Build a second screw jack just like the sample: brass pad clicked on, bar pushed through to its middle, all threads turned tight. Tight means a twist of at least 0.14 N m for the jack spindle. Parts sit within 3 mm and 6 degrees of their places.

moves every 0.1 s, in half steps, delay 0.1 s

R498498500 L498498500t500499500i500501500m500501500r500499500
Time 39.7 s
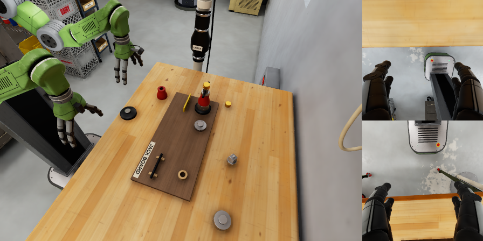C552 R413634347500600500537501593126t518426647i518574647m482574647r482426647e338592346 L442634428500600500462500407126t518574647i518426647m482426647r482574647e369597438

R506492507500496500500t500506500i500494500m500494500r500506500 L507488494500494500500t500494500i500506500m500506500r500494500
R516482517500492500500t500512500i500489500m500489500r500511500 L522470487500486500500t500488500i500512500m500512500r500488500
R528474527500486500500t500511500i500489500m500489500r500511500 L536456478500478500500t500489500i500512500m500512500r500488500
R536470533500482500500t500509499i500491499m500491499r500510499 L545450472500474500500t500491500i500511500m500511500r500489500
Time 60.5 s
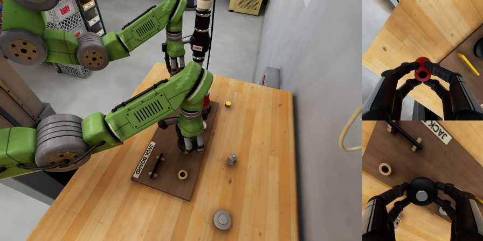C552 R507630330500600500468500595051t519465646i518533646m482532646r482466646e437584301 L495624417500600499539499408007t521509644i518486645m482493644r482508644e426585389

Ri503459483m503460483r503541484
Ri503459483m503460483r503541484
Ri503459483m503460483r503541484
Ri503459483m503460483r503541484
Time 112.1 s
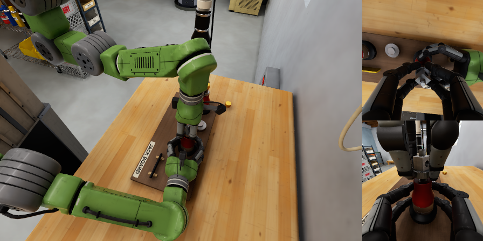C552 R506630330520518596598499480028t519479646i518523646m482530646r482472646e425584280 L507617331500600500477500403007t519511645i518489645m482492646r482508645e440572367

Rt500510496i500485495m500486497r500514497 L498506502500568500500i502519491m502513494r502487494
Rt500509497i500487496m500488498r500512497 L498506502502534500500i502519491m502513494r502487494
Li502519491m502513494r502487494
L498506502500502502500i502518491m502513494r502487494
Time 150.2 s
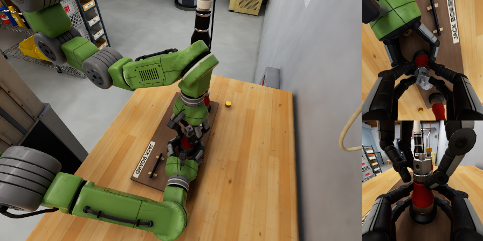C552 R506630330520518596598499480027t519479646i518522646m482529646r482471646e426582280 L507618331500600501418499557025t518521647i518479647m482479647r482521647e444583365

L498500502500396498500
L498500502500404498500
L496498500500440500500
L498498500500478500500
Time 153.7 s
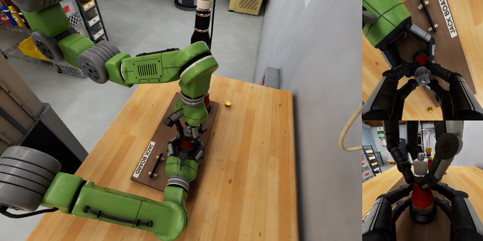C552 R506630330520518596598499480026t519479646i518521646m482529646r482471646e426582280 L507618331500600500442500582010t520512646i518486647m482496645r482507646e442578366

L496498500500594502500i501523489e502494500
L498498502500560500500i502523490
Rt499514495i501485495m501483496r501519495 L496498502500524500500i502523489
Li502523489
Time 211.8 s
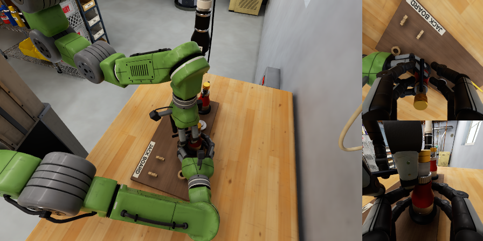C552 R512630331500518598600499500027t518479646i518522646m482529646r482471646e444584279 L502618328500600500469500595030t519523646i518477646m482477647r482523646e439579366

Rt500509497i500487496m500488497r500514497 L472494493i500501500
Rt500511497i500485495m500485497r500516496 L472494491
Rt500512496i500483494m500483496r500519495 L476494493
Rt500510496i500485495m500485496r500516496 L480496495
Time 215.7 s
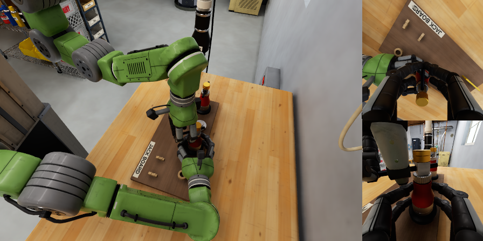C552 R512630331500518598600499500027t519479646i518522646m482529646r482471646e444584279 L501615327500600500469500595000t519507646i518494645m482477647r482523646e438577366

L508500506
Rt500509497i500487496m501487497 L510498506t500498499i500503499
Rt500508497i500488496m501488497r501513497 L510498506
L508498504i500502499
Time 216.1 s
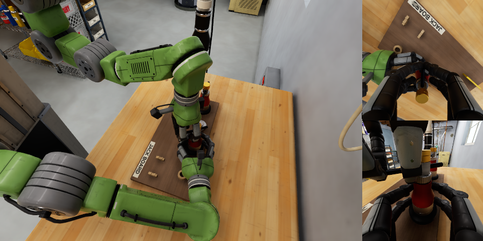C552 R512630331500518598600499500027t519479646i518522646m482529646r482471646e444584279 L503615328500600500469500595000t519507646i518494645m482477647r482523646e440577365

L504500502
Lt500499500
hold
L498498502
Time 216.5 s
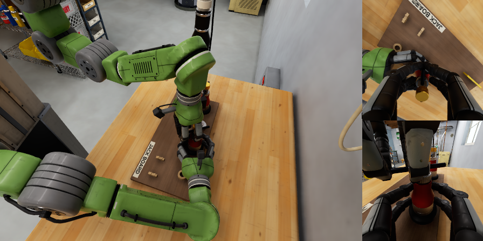C552 R512630331500518598600499500027t519479646i518522646m482529646r482471646e443584279 L504615328500600500469500595000t519508646i518494645m482477647r482523646e441577365

hold
hold
L500498500
hold
hold
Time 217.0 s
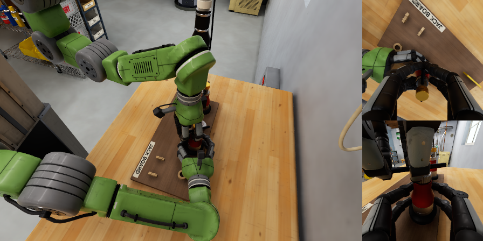C552 R512630331500518598600499500027t519479646i518522646m482529646r482471646e444584279 L505615328500600500469500595000t519508646i518494645m482477647r482523646e441577365

hold
L498498502
Li500501500
hold
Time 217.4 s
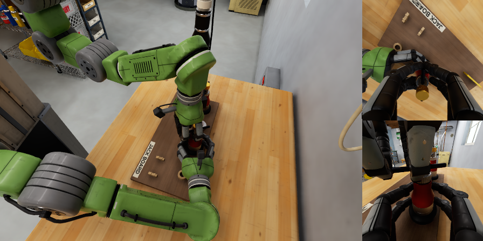C552 R512630331500518598600499500027t519479646i518522646m482529646r482471646e444584279 L505615329500600500469500595000t519508646i518494644m482477647r482523646e441577365

hold
L496500500t500512500i500487502m500504500r500496500
L494498500t500517500i500481502m500498500r500502500
L494498500t500516500
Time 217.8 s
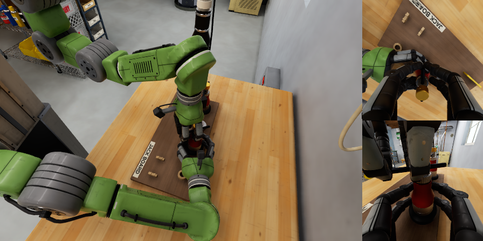C552 R512630331500518598600499500027t519479646i518522646m482529646r482471646e444584279 L504615328500600500469500595008t519513646i518489646m482479647r482521647e441577365

L494498500t500508500
hold
hold
hold
L504500502
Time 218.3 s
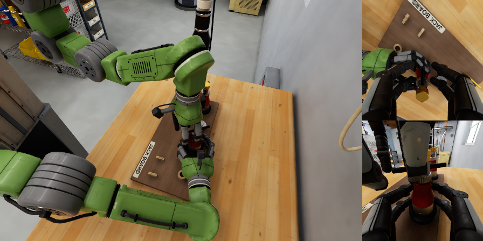C552 R512630331500518598600499500027t519479646i518522646m482529646r482471646e444584279 L504615328500600500469500595034t519525647i518475647m482475647r482525647e441577365

L508500504
L516500509
L521500511
L526500509
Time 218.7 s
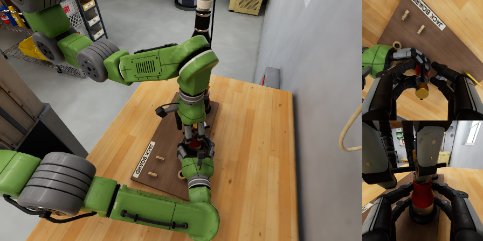C552 R512630331500518598600499500027t519479646i518522646m482529646r482471646e444584279 L506615329500600500469500595034t519525647i518475647m482475647r482525647e442577365

L526500509
L520502509
L514506507
L510508504e510498500
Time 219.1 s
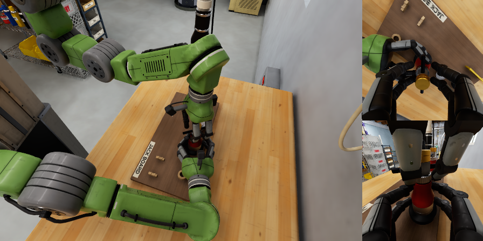C552 R512630331500518598600499500027t519479646i518522646m482529646r482471646e443584279 L512616331499600500469500595034t519525647i518475647m482475647r482525647e446576365

L506508502e506494500
L502508502
L498506502
hold
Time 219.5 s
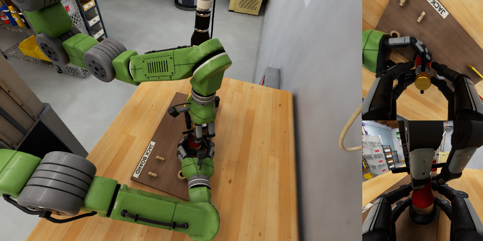C552 R512630331500518598600499500027t519479646i518522646m482529646r482471646e444584279 L513618331500600500469500595034t519525647i518475647m482475647r482525647e447576365

hold
hold
L496494500t500495500i500506500m500506500r500495500
L496488500t500490500m500510500r500490500
L494486500t500495500i500506500m500505500r500495500
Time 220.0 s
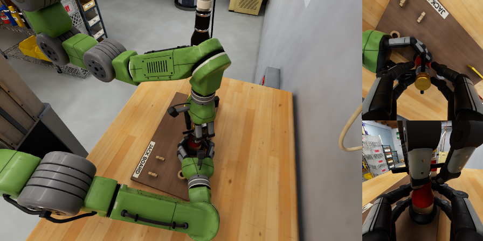C552 R512630331500518598600499500027t519479646i518522646m482529646r482471646e444584279 L513617331500600500469500595032t519524647i518476647m482476647r482524647e447576365

L494488500t500495500i500506500m500505500r500495500
L496490500t500498499i500505499m500503499r500497499
Lt500493497i500511496m500511496r500489496
L498496502t500499500i500502499m500502500r500499500
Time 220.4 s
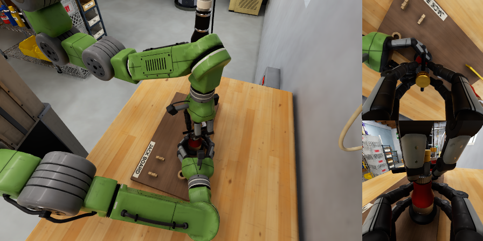C552 R512630331500518598600499500027t519479646i518522646m482529646r482471646e444584279 L513615331500600500469500595015t519516646i518484647m482484646r482516646e447575365

Lt500495498i500508497m500508497r500493497
Lt500491497i500514495m500513495r500487495
Lt500487494i500519491m500519491r500481491
Rt499508497i501488496m501489498r501513497 L498498500500502500500t500493497i500511495m500511495r500489495
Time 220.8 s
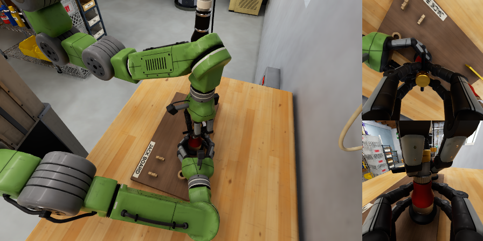C552 R512630331500518598600499500027t519479646i518522646m482529646r482471646e444584279 L512615331500600500469500595003t519511644i518491644m482491644r482510644e447575365

L498498500500516500500t500496498i500508497m500508497r500492497
L498498502500530500500t500497499i500506498m500506498r500494498
Rt500509497i501487495m501487497r501514497 L498498502500536500500i500505498m500505498r500495498
Rt500510497i501485495m501485497r501516496 L498500502500538500500t500498499i500504498m500504498r500495498
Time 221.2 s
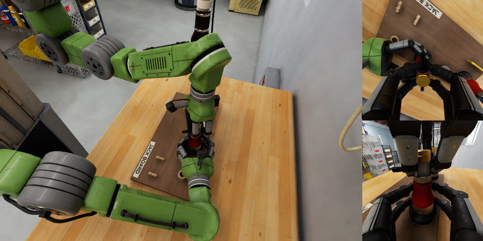C552 R512630331500518598600499500027t518479646i518522646m482529646r482471646e444584279 L512615331500600500483500599004t519511645i518491645m482491645r482510644e447574365

Rt500512496i501483494m501483496r501519495 L498500500500538500500t500498500i500503499m500503499r500496499
Ri501482493m501482495r501520494 L498500500500538500500t500499500i500503499m500502499r500497499
Ri501482493m501482496r501519495 L498500502500538500500
Ri501482493m501482495r501519495 L498500502500536500500t500499500i500501500m500501500r500498500
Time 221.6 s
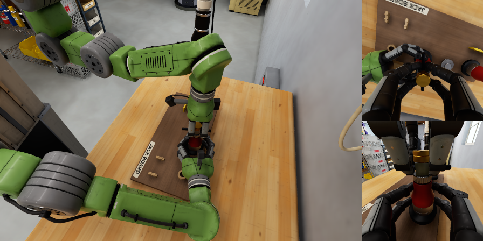C552 R512630331500518598600499500026t518479646i518522646m482529646r482471646e444584279 L513615331500600500511500599005t519511645i518491645m482490645r482511645e446572365

L498500500500522500500t500501500i500500501m500499500r500499500
Li500499500r500501500
Lt500502501i500499500m500498501r500501500
Li500498500m500498501r500501500
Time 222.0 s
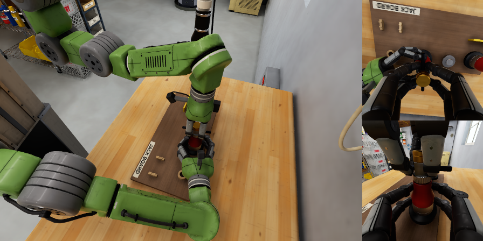C552 R512630331500518598600499500026t518479646i518521646m482529646r482471646e444584279 L512615331499600500524500597007t519512645i518489645m482489645r482512645e446572365

L498498502500504498500t500498500i500503499m500502500r500497499
L498498502500524498500t500501500i500497501m500497501r500502501
L498498500500544500500e504502498
L498498500500554500500t500502501i500496501
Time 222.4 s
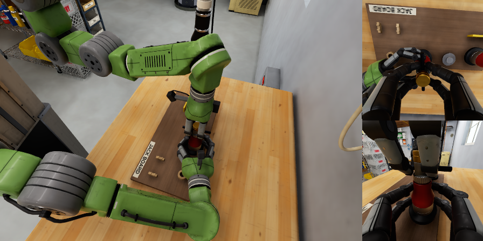C552 R512630331500518598600499500026t518479646i518521646m482529646r482471646e444584279 L513615331500600500535500594009t519513646i518488646m482488646r482513646e446572365

L498498500500556500500i500498501r500501501
L498498500500558500500i500499501e504498498
L498498500500554500500r500499500
L498500500500534500500r500498500
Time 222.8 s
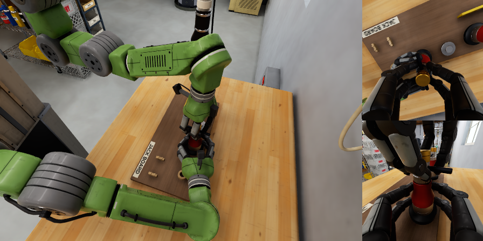C552 R512630331500518598600499500026t518479646i518521646m482529646r482471646e443584279 L513615331500600500570500572014t519514647i518484647m482486646r482517647e446571365

Li500501499r500497499
Li500502499
Lr500496499
L496498500500504500500
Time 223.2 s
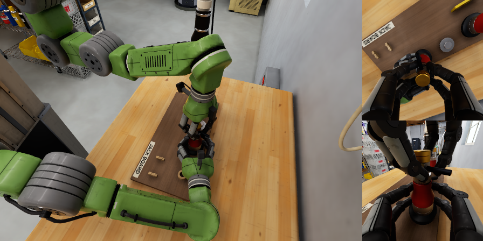C552 R512630331500518598600499500026t518479646i518521646m482529646r482471646e443585279 L513615331500600500577500564014t519514647i518484647m482486646r482516647e446571365

L496498500500524500500r500496499
L498498502500544500500
Rt500508497i501489496m501489498r501513497 L498498502498554500500
Rt500509497i501487496m501488498r501514497 L498498500498556500500
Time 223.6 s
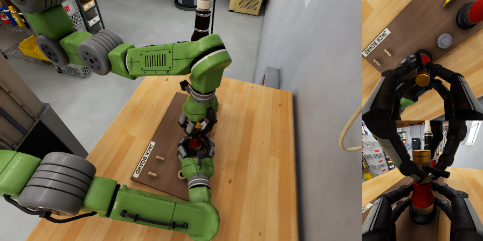C552 R512630331500518598600499500026t518479646i518521646m482529646r482471646e443585279 L513615331500600500589500546013t519514647i518485647m482486646r482515647e446570365

Rt500510496i500485495m501486497r501516496 L498498500500558500500r500496498
Rt500512496i500483494m500483496r500518495 L498498500500554500500
Rt500510496i500485495m500485496r500516496 L498498500500534498500
Rt500508497i500488496m500489497r500513497
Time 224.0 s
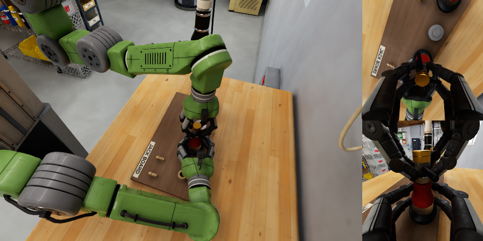C552 R512630331500518598600499500026t518479646i518522646m482529646r482471646e443585279 L513615331500600500600501509013t519514647i518485647m482486646r482514646e446568365

hold
Li500502500r500498499
Rt500510496i500485495m500485497r500516496 L496498502500504500500
Rt500512496i500483494m500483496r500518495 L498498502500522500500e504502498
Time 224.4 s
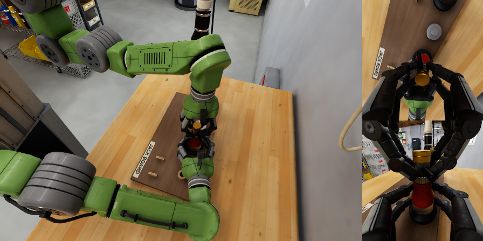C552 R512630331500518598600499500027t518479646i518522646m482529646r482471646e443585279 L513615331500600500600500507013t519514647i518485647m482486646r482514646e445568365

Ri500482494m500482496r500519495e502500500 L498500502500544500500e506510498
L498500502500554500500i500501499
Rt500510496i500485495m500486497r500516496 L498498502500556500500
Rt500508497i500488496m500489498r500513497 L498498502500558500500r500499500
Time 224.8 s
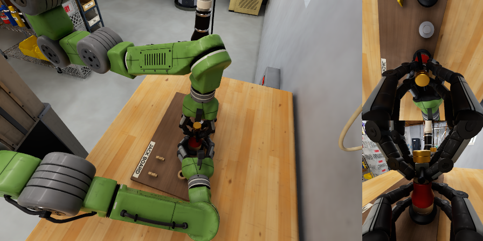C552 R512630331500518598600499500026t518479646i518521646m482529646r482471646e443585279 L513615331500600500598500481013t519514647i518486647m482486646r482514646e445569365

L498498502500554500500
Rt500510497i500486495m500487497r500515497 L498498500500534500500
Rt500511496i500484494m500484496r500517496 L498498500
Rt500512496i500482494m500482496r500519495
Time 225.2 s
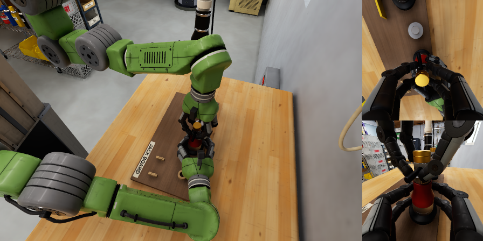C552 R512630331500518598600499500026t519479646i518522646m482529646r482471646e443585279 L513615331500600500585500447013t519514647i518485647m482486646r482514646e445567365

Rt500510497i500485495m500485497r500516496
Rt500508497i500488496m500489498r500513497 L498498502500504500500e502506500
Re502502500 L496498502500522500500i500502499r500499500e504512498
Rt500509497i500487496m500488497r500514497e504498500 L496498500500544500500e504514498
Rt500510496i500485495m500485496r500516496e506496498 L498498500500556500500e504512498
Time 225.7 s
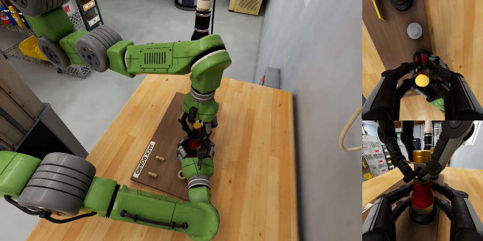C552 R512630331500518598600499500027t519479646i518522646m482529646r482471646e443585279 L513615331500600500581500442013t519514647i518485646m482486646r482514647e445568365

Rt500508497i500488496m500488497r500513497e506496498 L498500502500558500500i500502500e504512498
L498498502498556500500e504512498
Rm500489498e502500500 L498500502498552500500e504512498
Rt500509497i500487496m500488498r500515497 L498500500500534500500
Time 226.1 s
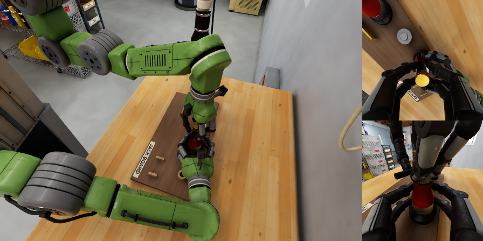C552 R512630331500518598600499500027t519479646i518522646m482529646r482471646e443584279 L513615331500600500551500414013t519514647i518485647m482486646r482514647e446571365

Rt500508497i500488496m500489498r500513497 L498498500i500503499
Rt500509497i500487496m500487497r500514497
Rt500510497i500485495m500485497r500517496
Rt500513495i500482493m500482495r500520494 L498498502500504500500
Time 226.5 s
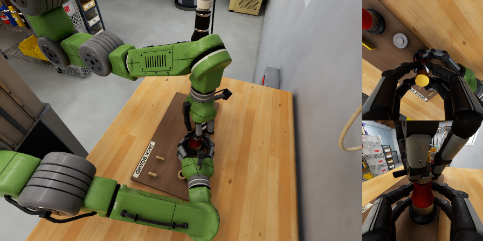C552 R512630331500518598600499500027t519479646i518522646m482529646r482471646e443584279 L513615331499600500538500407014t519514647i518484647m482486646r482515647e446571365

Rt500508497i500488496m500489497r500513497e504498500 L498498502500522500500r500498499e504508498
L498500500500540500500i500504499
L498500500500550500500e500506498
Rt500510496i500486495m500486497r500515496 L498498500500550500500i500505498
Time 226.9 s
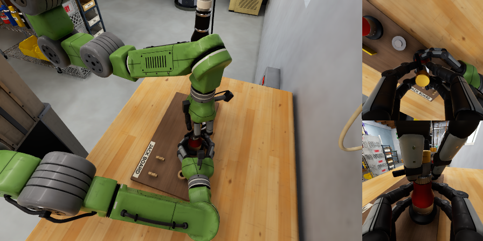C552 R512630331500518598600499500027t519479646i518522646m482529646r482471646e444584279 L513615331499600500524500403014t519514647i518484647m482486646r482516647e446572365

Rt499511496i500484495m501484497r500518496 L498498500498532500500
Rt499512496i500482494m501482496r501520495 Li500506497r500495498
R498500500 L498498502500502498500i500507497
Li500508497r500494498
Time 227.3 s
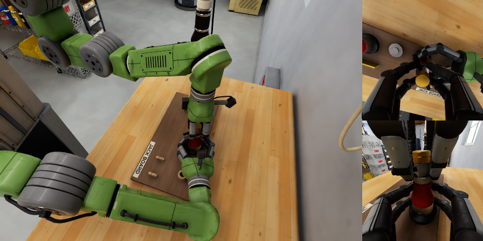C552 R512630331500518598600499500026t518479646i518521646m482529646r482471646e443584279 L513615331499600499501499400015t519514647i518483647m482486646r482517647e446572365

Rt500513495i500483494
Rt500516494i500480492m500479494r500524493 L498498500r500493498
Rt500523490i500470486m500469489r500534487 Li500508498r500492498
Rt500523489i500469485m500468488r500535486 Li500509497
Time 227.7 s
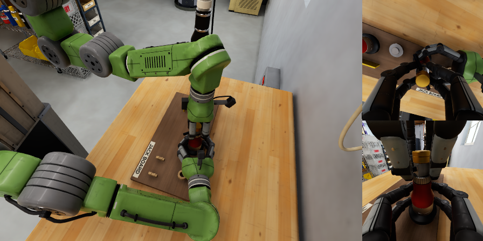C552 R512630331500518598600499500025t518479646i518521646m482528646r482471646e443584279 L513615331500600500501500400015t519514647i518484647m482486646r482517647e446572365

Rt500523489m500467487 Lr500492497
Li500509497r500492497
Lr500491497
Li500509497
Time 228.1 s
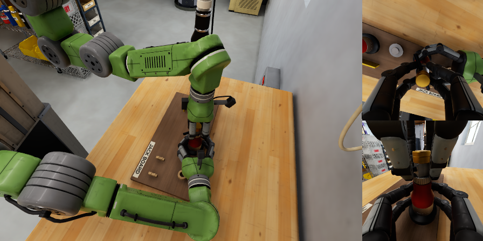C552 R512630331500518598600499500024t519480646i518521645m482528645r482471646e443584279 L513615331500600500501500400014t519514647i518485647m482486646r482516647e446572365

L498498500500502500500r500491497
L498498500500508500500
L498496500500514500500i500509497r500490497
L498496500500518500500
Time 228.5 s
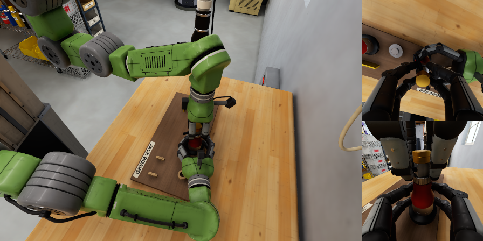C552 R512630331500518598600499500024t519480646i518521645m482528645r482471646e443584279 L513615331500600500498500400013t519514647i518485647m482486646r482516647e446572365

Re506498498 L498496502500518500500e504504498
Li500509496r500489496
R498500500502498500500
Li500509496
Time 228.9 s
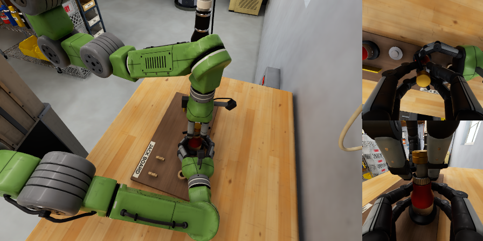C552 R512630331500519598600499500024t519480646i518520645m482528645r482471646e443584279 L513615331499600500489500401013t519514647i518485647m482486646r482517647e446572365

Lr500488496
L498496500500504500500r500487495
L498496500500510500500
L498496502500514500500
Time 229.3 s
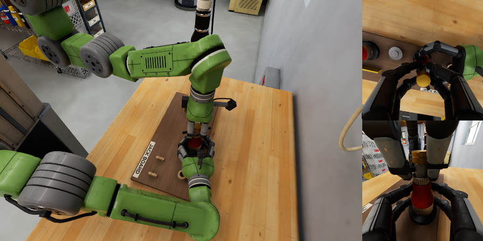C552 R512630331500519598600499500024t519480646i518520645m482528645r482471646e444584279 L513615331499600500488500401013t519514647i518486646m482486646r482516647e446572365

L498496502500516498500r500487495
L498496502500518498500r500486495
Li500509497r500486494
Rt499523489i501471487m501468488r501535486
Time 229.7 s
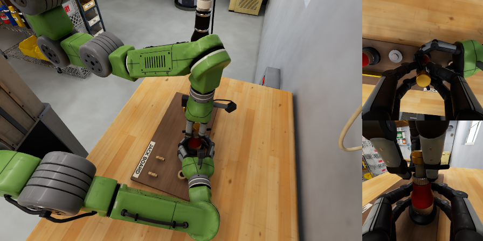C552 R512630331500519598600499500024t519480646i518520645m482528645r482471646e444584279 L513615331500600500477500403013t519514647i518485647m482486646r482516647e446572365

L498496502500502500500r500485494
hold
Lt500503500i500507496m500497500r500488494
Lt500509500i500500497m500491500r500494495
Lt500514500i500493498m500486501r500502496
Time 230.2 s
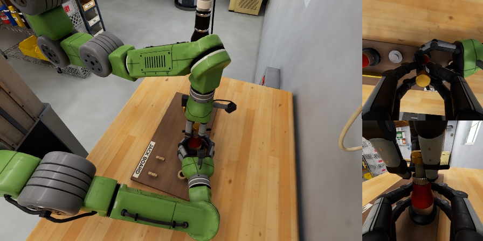C552 R512630331500519598600499500024t519480646i518520645m482528645r482471646e444584279 L513615331500600500476500403014t519515647i518485647m482485646r482516647e446572365

Lt500515500i500486498m500484500r500508497
L498496502i500484499r500510498
Li500488501r500511499
Lt500502500i500494502r500509502
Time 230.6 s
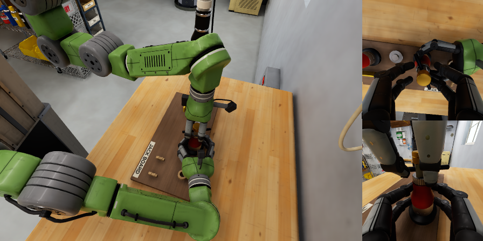C552 R512630331500519598600499501024t518480646i518520645m482528645r482472645e444584279 L513615331500600500476500403042t519531647i518473645m482470647r482523644e446572365

Lr500506503
Lr500504503
L498500500500494500500
L498498500500488500500
